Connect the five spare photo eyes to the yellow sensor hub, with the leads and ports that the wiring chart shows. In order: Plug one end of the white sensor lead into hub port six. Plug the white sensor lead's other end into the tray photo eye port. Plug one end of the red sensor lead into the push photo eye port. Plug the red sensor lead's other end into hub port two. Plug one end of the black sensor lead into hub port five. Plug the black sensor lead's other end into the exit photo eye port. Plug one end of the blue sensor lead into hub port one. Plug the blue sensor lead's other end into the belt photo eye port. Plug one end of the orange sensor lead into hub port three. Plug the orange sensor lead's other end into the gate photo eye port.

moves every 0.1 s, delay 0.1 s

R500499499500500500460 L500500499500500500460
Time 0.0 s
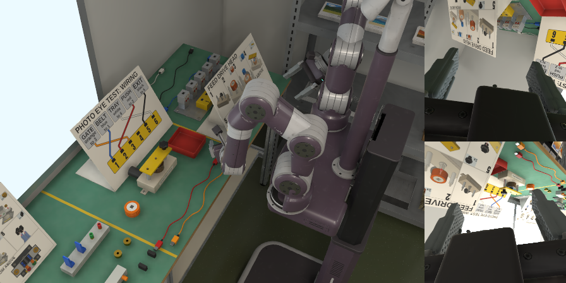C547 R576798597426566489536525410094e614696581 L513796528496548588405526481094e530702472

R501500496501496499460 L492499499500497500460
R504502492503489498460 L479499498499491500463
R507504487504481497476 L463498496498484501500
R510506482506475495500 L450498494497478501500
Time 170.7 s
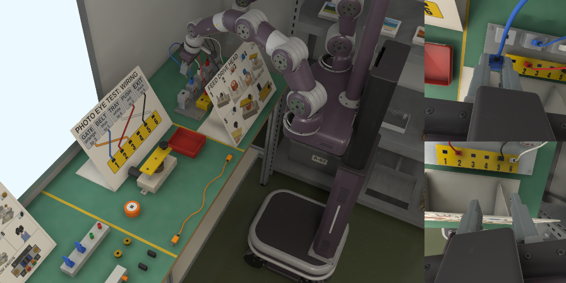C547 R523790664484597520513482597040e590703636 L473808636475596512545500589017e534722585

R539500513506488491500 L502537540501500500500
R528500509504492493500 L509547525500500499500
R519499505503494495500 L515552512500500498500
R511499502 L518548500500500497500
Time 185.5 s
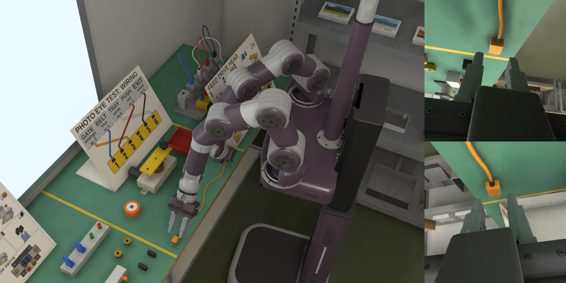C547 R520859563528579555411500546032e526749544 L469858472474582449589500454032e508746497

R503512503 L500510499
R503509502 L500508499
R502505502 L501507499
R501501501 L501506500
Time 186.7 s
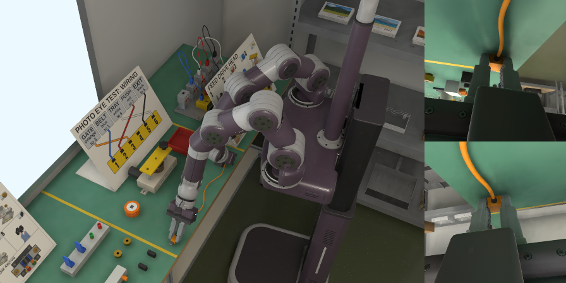C547 R520864564528579555411500545017e525754544 L468864471473582450589500453017e505751497

R500489501500502503500 L504489503501497500500
R499476501499505505500 L505476507503494502500
R498461501498511510500 L505461515508488505500
R497451501497516515500 L507452522513481507500
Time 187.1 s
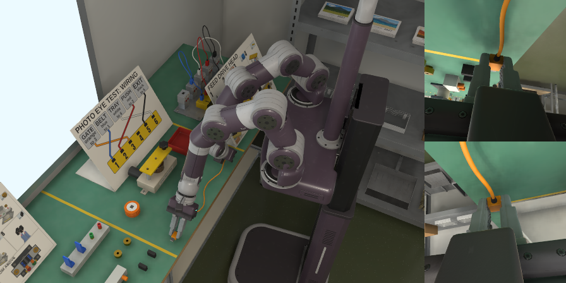C547 R519858564526581552413496550017e526749545 L469858472474583451591504459017e506746497

R493444503496520518500 L507445528517476508500
R488442505495522519500 L506444532518474509500
R483441507494523520500 L503445535519473508500
R480441509494523521500 L501446537521472507500
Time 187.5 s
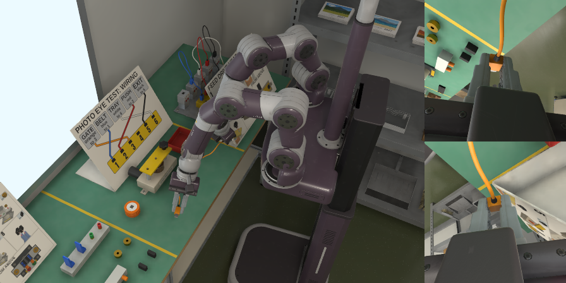C547 R515835566516590540435479573017e534724554 L471835485477590464597523495017e515724498

R478442511493523521500 L500446538522472507500
R477443514493524521500 L500447540522471507500
R474448521492525520500 L497451545521470506500
R470455528491525519500 L494457550520470505500
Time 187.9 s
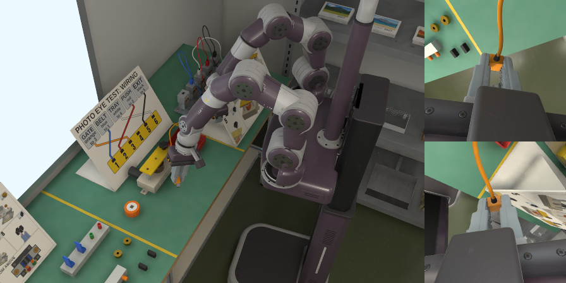C547 R506811570498596526472474592017e549705565 L471813501477596484587528541017e525706497

R465467537491525517500 L489466556519471503500
R464478543491523514500 L485474560518472502500
R465487545491520511500 L483483560516474500500
R468493543492518509500 L484489556514477500500
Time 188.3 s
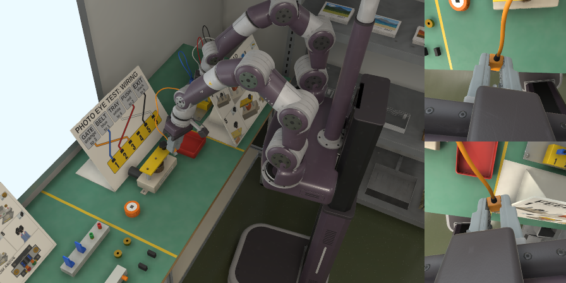C547 R491798586484598515510486599017e555699575 L466800524476597499560516579017e529700500

R475496536494514507500 L487492547512481500500
R481497528495511506500 L490493537510485500500
R487497519497508505500 L494494526507489500500
R491498512498505503500 L496496517505493500500
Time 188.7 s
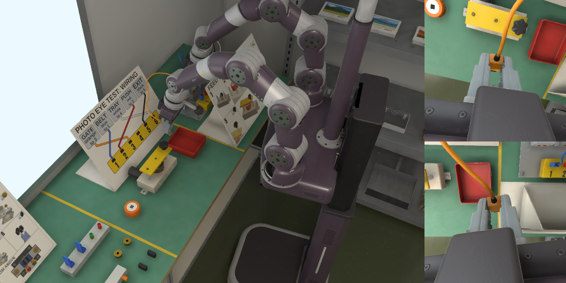C547 R481797600477597509530498595017e550701583 L461797542476597507538503593017e524703507

R496498506499503502500 L498497509
R499499502 L500499503501499500500
L501499500
hold
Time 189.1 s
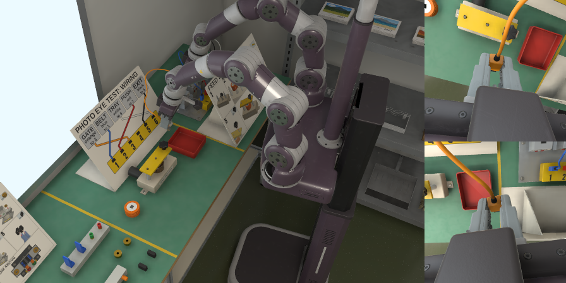C547 R479797603476597509534500594017e549702585 L460797546476597509533500594017e523704509

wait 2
R501499498 L500499499
R500499498 L500499498
hold
R501499499
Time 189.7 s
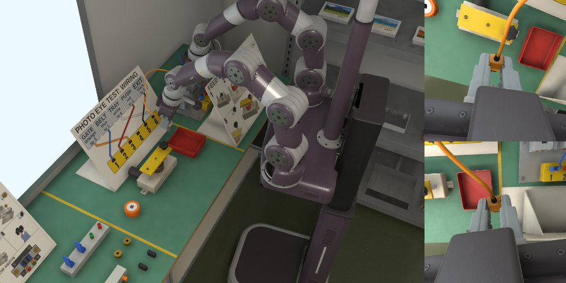C547 R478797602476597509534500594017e549702585 L459797545476597509533500594017e523704509

hold
hold
B500496498
B498486493
B496471486
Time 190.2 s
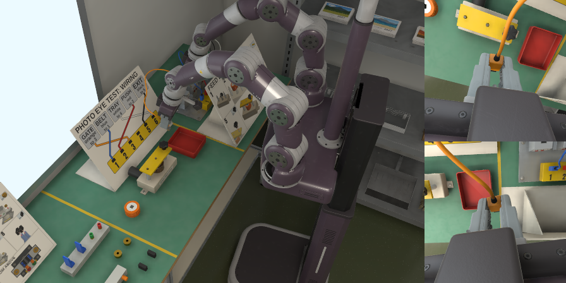C547 R479796603476597509534499594017e549702585 L460797546476597509534499594017e523704509

B494457480
B492447476
B491442473
B491444474
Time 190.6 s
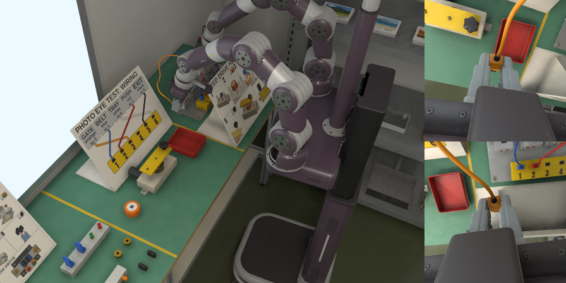C547 R493797627476597510540500592017e560702602 L471797572477597510539500592017e530704528

B493450477
B494461482
B496475488
hold
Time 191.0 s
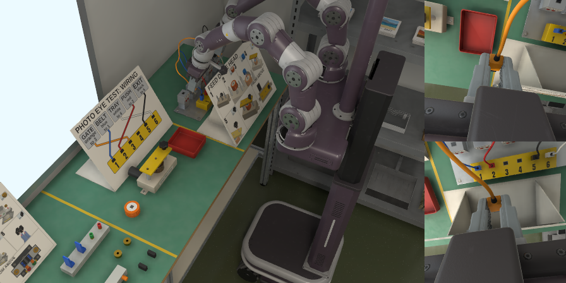C547 R510797650477597512545500589017e575702622 L483797596477597511545500589017e540704550

hold
hold
hold
hold
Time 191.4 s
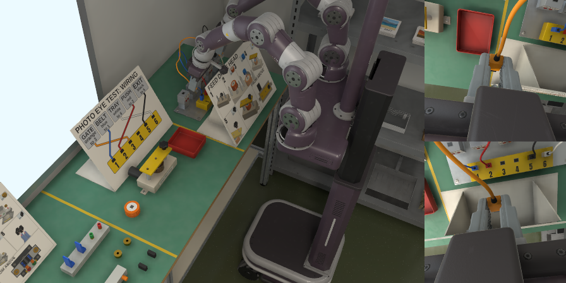C547 R509796650477597512546499589017e577702624 L483797596478597512545499589017e541704552

hold
hold
hold
hold
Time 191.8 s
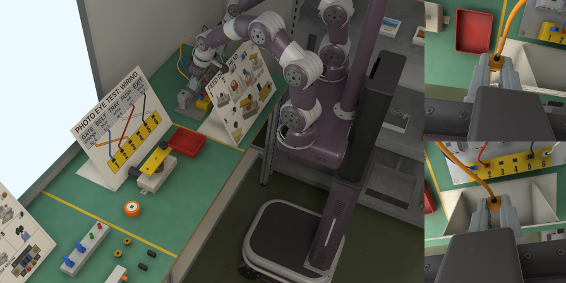C547 R510797651477597512546500589017e577702625 L484797597477597512545500589017e541704552

R497510505 L498501506
R493522512 L496503515501500501500
R486533520499500499500 L494505521501500502500
R479540525 L493505524501500502500
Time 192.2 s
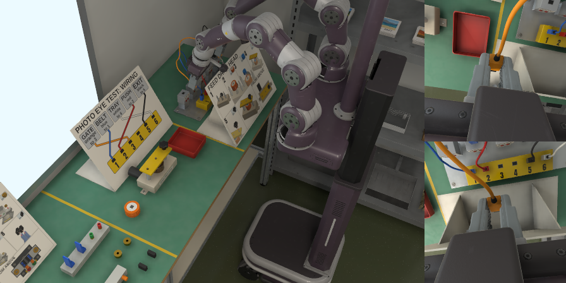C547 R508803654478597512546500589017e574705627 L482798601477596512545500589017e540705554

R469541529500499499500 L493504524501500502500
R463538528500499499500 L493504522501500502500
R467540522 L494504519502500502500
R476544514 L496503516
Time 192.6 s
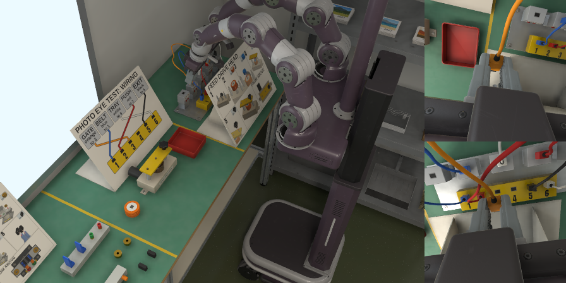C547 R494820666481598510545500589017e559721636 L479800611474596513545500589017e537710561

R490543503 L498501511501500502500
R503539494 L499501507
R511534489
R514529488 L500499500
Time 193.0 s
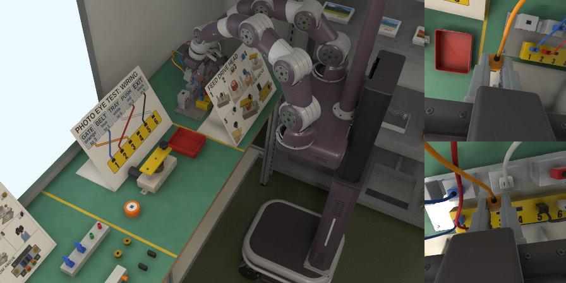C547 R491838667480597510545500589017e551736640 L477801616473595514545500589017e536713564

R512522490
R508514494
R505507497
hold
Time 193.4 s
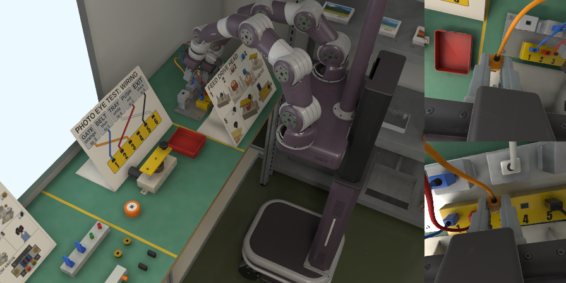C547 R495847664480597511545500589017e551740639 L477801616473595514545500589017e536713564

hold
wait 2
R504502497500501500504
R507506496
R507506497
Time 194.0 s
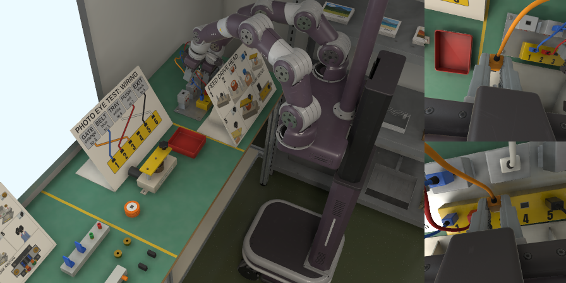C547 R496847664480597511546500589017e551741639 L477801616473595514545500589017e536713564

R504504498
R502505499
R501506499
R501504501
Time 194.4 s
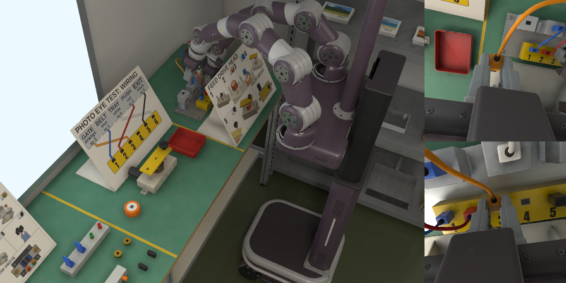C547 R497850663480597511546500589017e551742639 L477801616473595514545500589017e536713564

R502501502
R503501503
R503502503500500500500
R501501500
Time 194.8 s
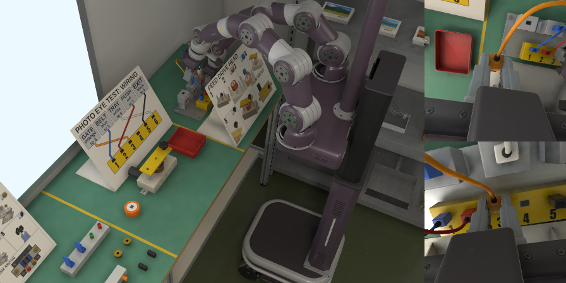C547 R498852664480597510546500589017e551743640 L477801616473595514545500589017e535713564

R500502498
R502505496
R505506495
R508504495
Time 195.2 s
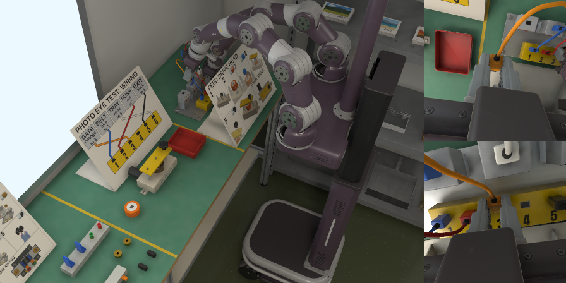C547 R497852664480597511546500589017e551743640 L477801616473595514545500589017e535713564

R509503494498500498500
R511502493497500495500
R512501493497500494500
R513500493496500493504
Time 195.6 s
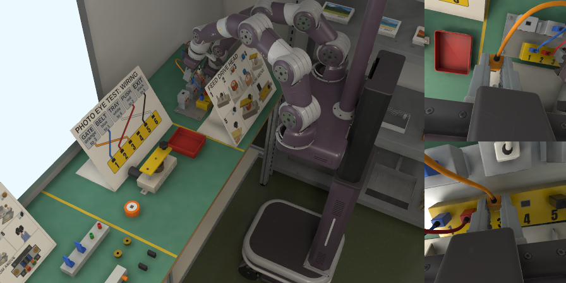C547 R498852663479597511546500589018e551742639 L477801616473595514545500589017e536713564

R512500493496500492500
R510501494496501491500
R507501495496501491500
R507501496495500491500
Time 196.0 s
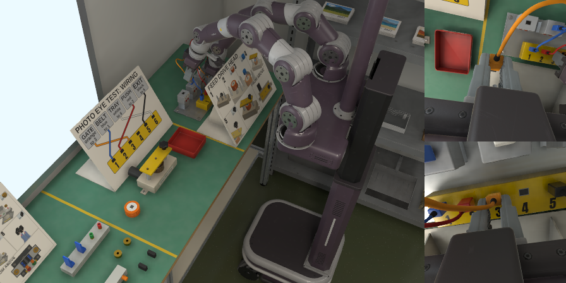C547 R501851661488599507546500589018e551742640 L477801616473595514545500589017e536713564

R507500496495500492500
R506500497496500494500
hold
L502499499
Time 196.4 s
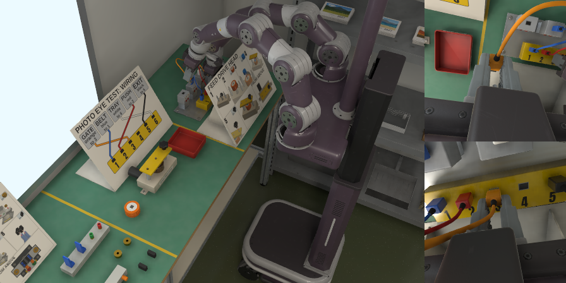C547 R502851661497600501546500589018e549744640 L477801616473595514545500589017e536713564

hold
R502501498500500499490
R501502499
R499504499499500499500
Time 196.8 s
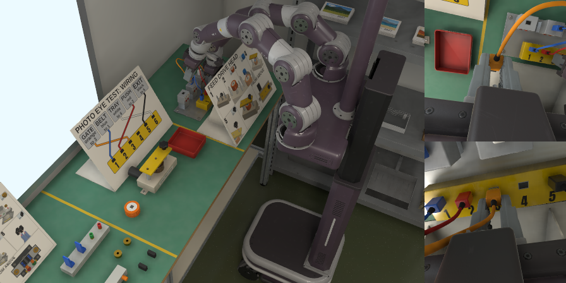C547 R503851661498600501546500589017e549744641 L477801616473595514545500589017e536713564

R500506499
R501508499
R502509498501500502500
R503510497502500504500
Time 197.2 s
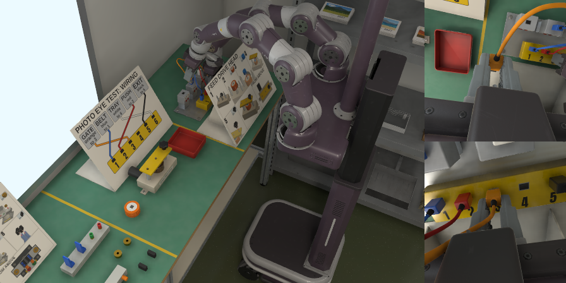C547 R503852661498600501546500589017e549746641 L478801616473595514545500589017e536713564

R504510497502500504500
R503508497501500503500
R501503498499500500500
R499500500498500497500
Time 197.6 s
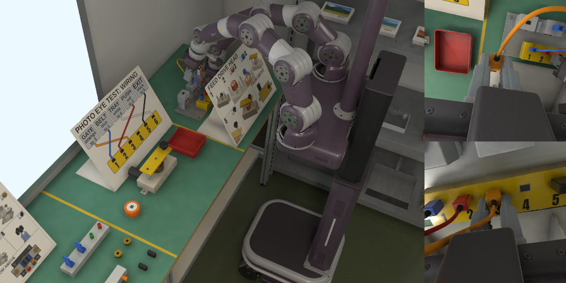C547 R503854661492600505546500589017e550744640 L477801616473595514545500589017e535713565

R499499500
R499499499500500499500
hold
hold
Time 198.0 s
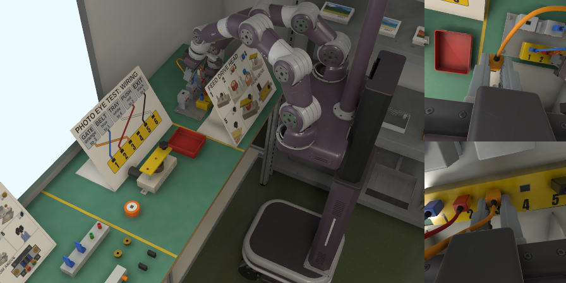C547 R503854661495600503546500589017e549745640 L477801616473595514545500589017e536713564

R499498500
R500497500
hold
R500497500500500500515
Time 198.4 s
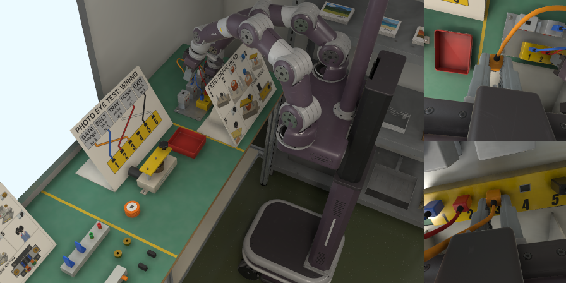C547 R503854661495600503546500589017e549745640 L477801616473595514545500589017e536713564

hold
hold
hold
R499498500
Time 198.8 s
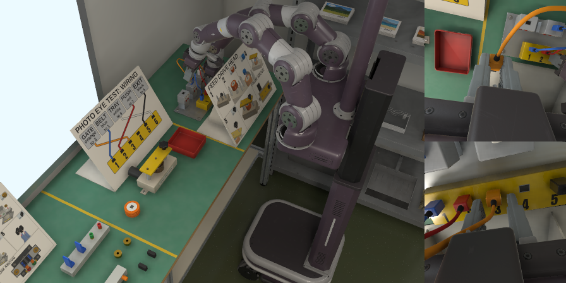C547 R503853661495600502546500589032e549745641 L477801616473595514545500589017e536713564

R493491503501500503500
R485482507503499505500
R477470512504499507500
R473460515504500508500 L500500500
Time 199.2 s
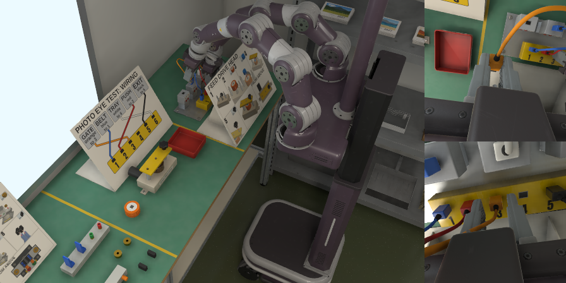C547 R498848663490599505546500589032e550743640 L477801616473595514545500589017e536713564

R478450513504500508500 L496506506
R489444509503500506500 L491513515501500501500
R505442505502500504500 L486521524501500502500
R519443501501500502500 L482527531502500503500
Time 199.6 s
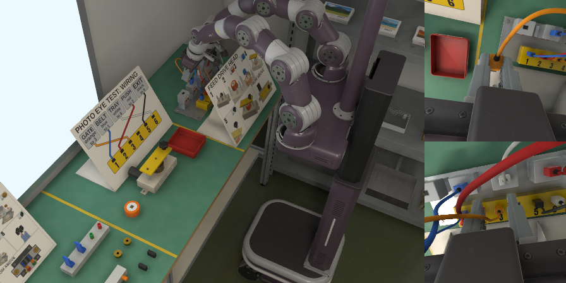C547 R490827668480597510545500589032e553732640 L474805620472595514545500589017e533716567

R529445501501499501500 L480532536502500503500
R534448504501497501540 L481536537502500504500
R538453511500493499540 L487539533502500504500
R539459519499489498540 L495538526503501504500
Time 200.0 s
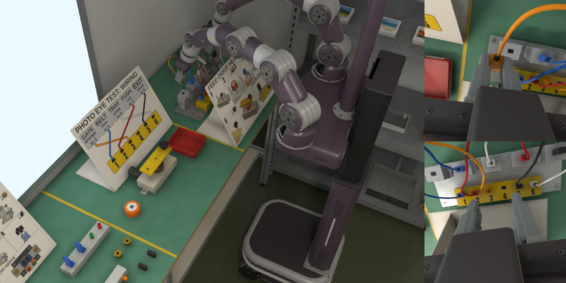C547 R502804670476596511542500591058e566713636 L466820635469594514545501590017e526734578

R538466525499486497522 L501533519
R535473527499485496500 L504528513
R529479523499486496500 L504520508
R523483519499489497500 L503513505
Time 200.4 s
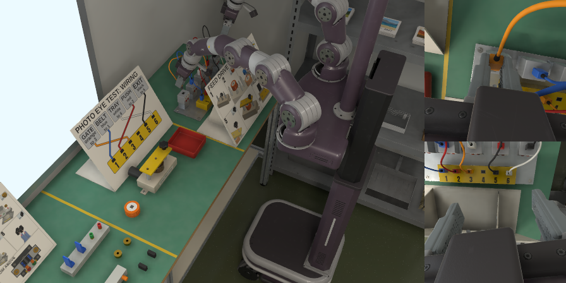C547 R517791681477597505523500597094e578704639 L466833643467593516545500589017e525749584

R517488513500492498500 L502506501
R512493508500495499500 L501501499
R506496503
hold
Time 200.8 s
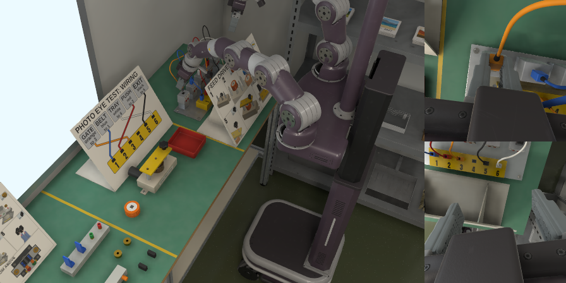C547 R523786686479598502513500599094e582702641 L467836644467593517545500589017e525752585

R501499499500500499500
hold
hold
L502503499
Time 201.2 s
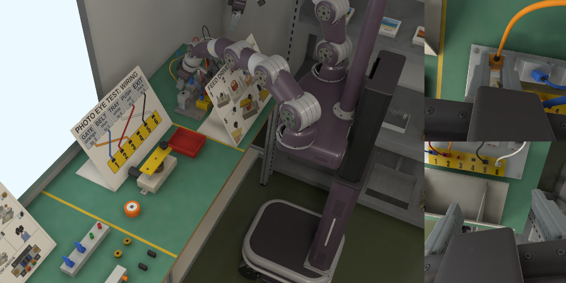C547 R523786687479598502513500599094e582703642 L467836644467593517545500589017e525752585

L503507499
L502509499
L501507499
L501504500
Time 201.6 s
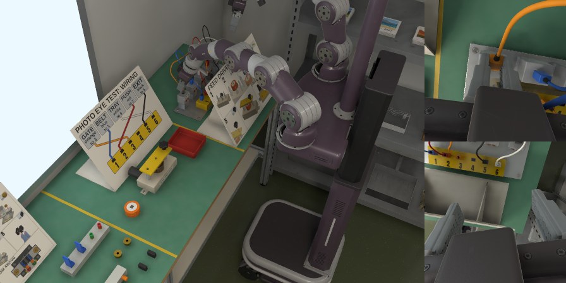C547 R523786687479598502513500599094e582703642 L467839644467593517545500589017e525754586

L502501501
L502499502
L503500503
R501499499 L502501501
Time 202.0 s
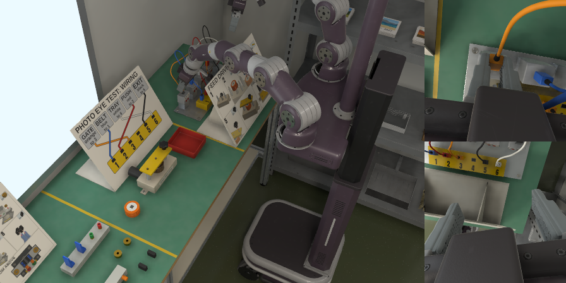C547 R523786686480598502513500599094e582703642 L468840645467593516545501589017e526756586

L501503498
L502506497
L505507496
L507506496
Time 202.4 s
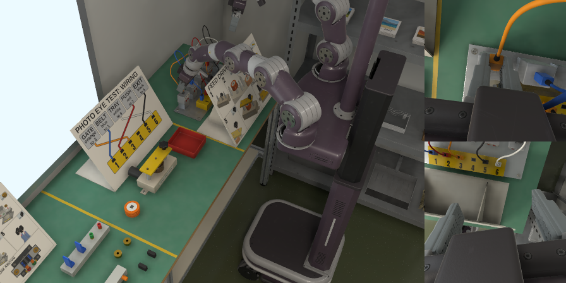C547 R523786686479598502513500599094e582703642 L467841645466592517546500589017e525756586

L509504495
L511504494
L512503493
L513502493498500496500
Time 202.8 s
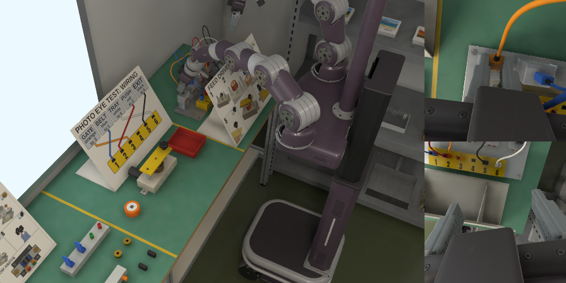C547 R523787687480598502513500599094e582703642 L468841644464592518545500589017e526754586

L513502492497500495500
L512503493497500495500
L511504494498500495500
L510505494498500495500
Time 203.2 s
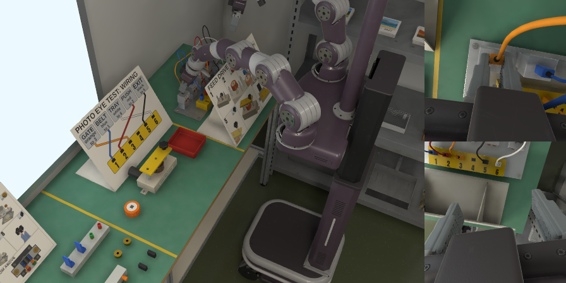C547 R523786686479598502513500599094e582702642 L470840643466593517545500589017e527752586

L509505494498500495500
hold
hold
hold
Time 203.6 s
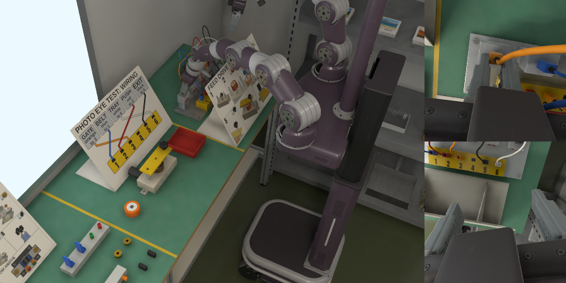C547 R523787686480598502513500599094e582703642 L471840642469594516545500589017e527752585

L502502498498500496500
L501502498497500495500
L501505497
L502508497
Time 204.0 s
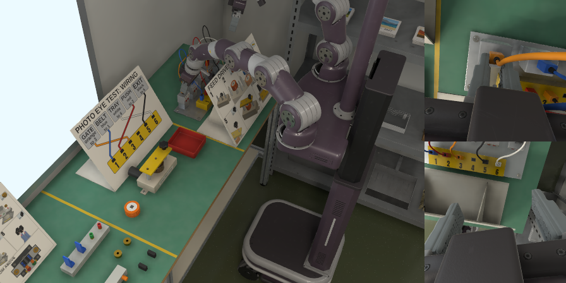C547 R523786686479598502513500599094e582703642 L471840642473595514546500589017e526754586

L503510496501500501500
L504512496502500503500
L504511496501500503500
L504510496501500502500
